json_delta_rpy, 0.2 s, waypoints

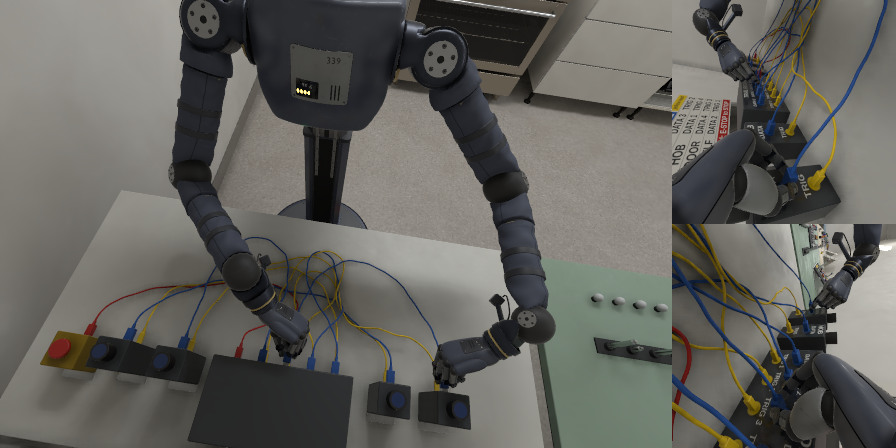R 612 21 93, 63 1 -77, 0 100 1, 2, tips 16 35 124, 16 60 125, 7 45 63, -10 43 56, -22 42 51. L 615 371 94, 60 -1 -80, 0 100 -1, 2, tips 16 -36 124, 16 -61 126, 7 -45 63, -10 -43 56, -22 -41 51. Base. Camera 698 86 850, -49 -1 -87, -14 99 7

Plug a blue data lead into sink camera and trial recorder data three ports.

{"right": {"position": {"x": 7.9, "y": -2.3, "z": 0.0}, "rotation": {"roll": 0.0, "pitch": 0.0, "yaw": 1.5}, "grip": 0.00, "thumb": {"thumb_x": 3.9, "thumb_y": 36.6, "thumb_z": -18.7}, "index": {"index_x": 7.7, "index_y": -36.9, "index_z": -21.0}, "middle": {"middle_x": -0.1, "middle_y": 0.1, "middle_z": -0.4}, "ring": {"ring_x": -0.3, "ring_y": -0.6, "ring_z": 0.1}, "little": {"little_x": 0.3, "little_y": -0.4, "little_z": 0.3}}, "left": {"position": {"x": 8.1, "y": 1.7, "z": -1.1}, "rotation": {"roll": 0.2, "pitch": -0.1, "yaw": -1.5}, "grip": 0.00, "thumb": {"thumb_x": 4.5, "thumb_y": -36.3, "thumb_z": -19.2}, "index": {"index_x": 7.4, "index_y": 37.6, "index_z": -20.5}, "middle": {"middle_x": 0.0, "middle_y": -0.1, "middle_z": 0.0}, "ring": {"ring_x": -0.4, "ring_y": 0.5, "ring_z": 0.1}, "little": {"little_x": 0.3, "little_y": 0.0, "little_z": 0.2}}, "base": {"forward": 0.2, "left": 0.0, "turn_left": 0.0}}
